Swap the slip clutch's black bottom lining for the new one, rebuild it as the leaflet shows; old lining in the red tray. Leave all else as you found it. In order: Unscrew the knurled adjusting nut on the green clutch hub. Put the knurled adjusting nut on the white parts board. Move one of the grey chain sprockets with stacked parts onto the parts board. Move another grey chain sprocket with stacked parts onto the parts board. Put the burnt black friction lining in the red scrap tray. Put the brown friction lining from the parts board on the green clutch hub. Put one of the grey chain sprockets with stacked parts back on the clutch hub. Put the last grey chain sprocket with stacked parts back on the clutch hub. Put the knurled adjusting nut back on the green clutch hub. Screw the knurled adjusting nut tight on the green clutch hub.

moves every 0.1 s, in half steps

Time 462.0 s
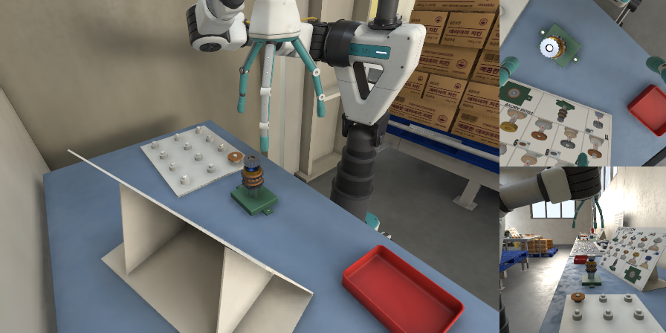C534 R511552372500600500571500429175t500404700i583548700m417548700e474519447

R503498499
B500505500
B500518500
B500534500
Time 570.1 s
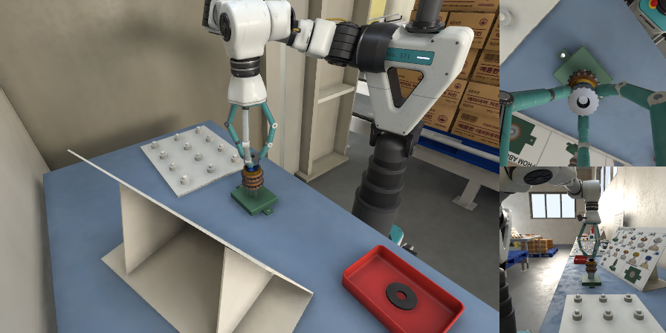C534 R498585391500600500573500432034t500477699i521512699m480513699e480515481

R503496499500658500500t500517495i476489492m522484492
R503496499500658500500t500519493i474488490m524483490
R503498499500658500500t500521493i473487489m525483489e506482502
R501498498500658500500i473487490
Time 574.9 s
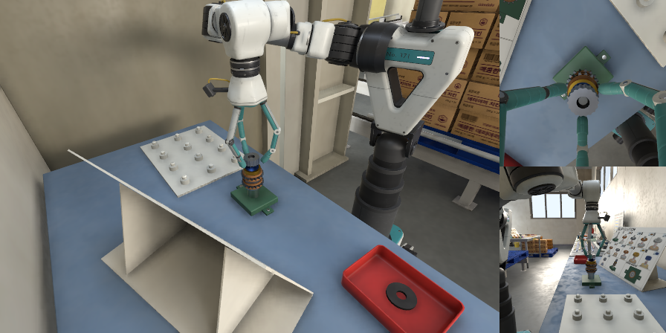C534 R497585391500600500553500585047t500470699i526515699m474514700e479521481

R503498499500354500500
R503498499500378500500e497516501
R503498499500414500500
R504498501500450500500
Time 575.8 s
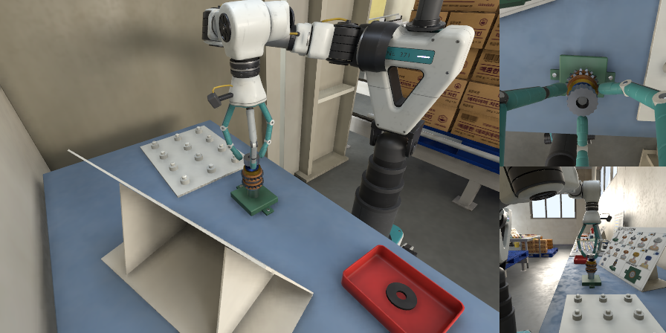C534 R498586391500600500486500599046t500470699i526515699m474514700e478523480

R503496499499508502500t500508500i493496500m505498500
R503496499499516502500t500505500i492495500
R504496501500526500500t500505500i496497500m505497500
R503498499500548500500t500501500m502498500
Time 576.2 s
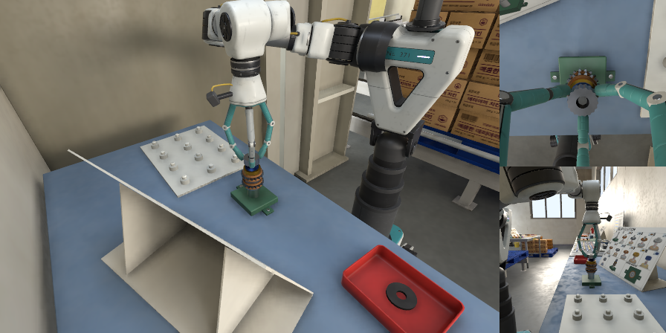C534 R498585391500600500495500600037t500475700i521512700m478513700e478523480

R503498499500572500500t500509497i489495496m511492496e501492506
R503498499500604500500t500517494i479489492m520487492
R503498499500630500500t500515495i481491493m518488493
R503496499500646500500t500514496e502484504
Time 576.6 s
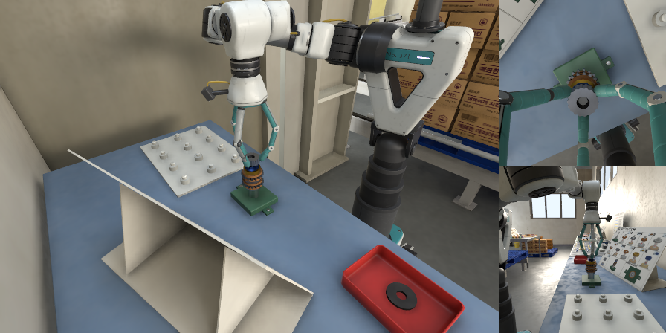C534 R497586391500600500549500587034t500477698i520512699m479513699e479522480

R504496501500654500500
R504496501500656500500i481490494m517488494e505478506
R503496499500658500500
R503496499500658500500
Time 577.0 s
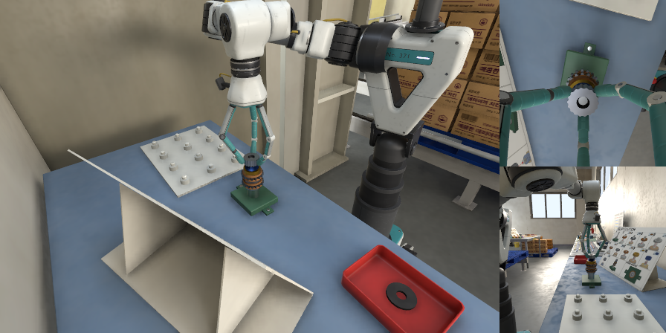C534 R497586391500600500598500521034t500477698i520511699m480513699e479519481

R503496499500658500500e505482503
R503496499500656500500t500514496i479490493m518487493
R503496499500656500500t500516496i477488492m521485492
R503496499500658500500t500514496i479490493m518487493e504486505
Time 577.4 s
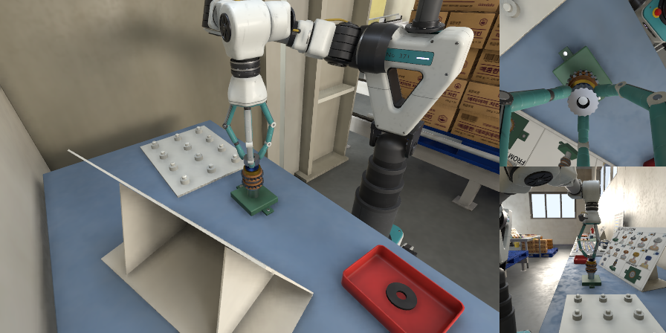C534 R498586392500600500580500440034t500477699i520511699m480513699e480516481

R501496498500658500500t500516496i477489492m521485492
R501496498499658502500t500518494i474487490m523484490e506480502
R501498498499658502500t500520494i473487490m524483490
R501496498499658502500e508476503
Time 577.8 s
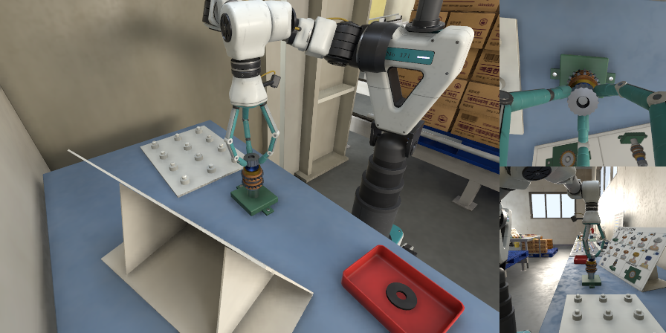C534 R498586391500600500507500400033t500477699i520511699m480512699e481513481

R501496498500658500500
R501496498500658500500
R500496500500658500500e507482505
R500496500499656502500
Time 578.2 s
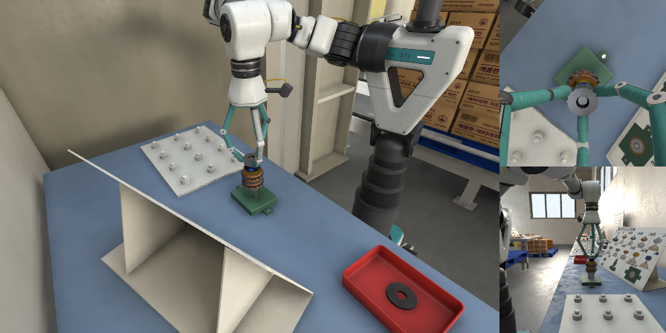C534 R498586391500600500429500430033t500477699i520511699m480512699e482510481

R500496500499656502500e508478506
R502496501499658502500
R502496501500658500500e509476504
R502496501500658500500
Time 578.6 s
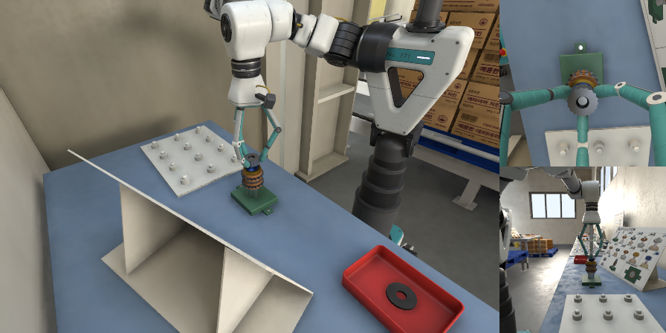C534 R498586391500600500400500508033t500477699i519511699m479512699e483506482

R502496501500654500500t500516495i477489491m521486492e510474502
R502496501500634500500t500514496i480491493m518488493
R502496501500610500500i481492494m517489494
R502498501500570500500
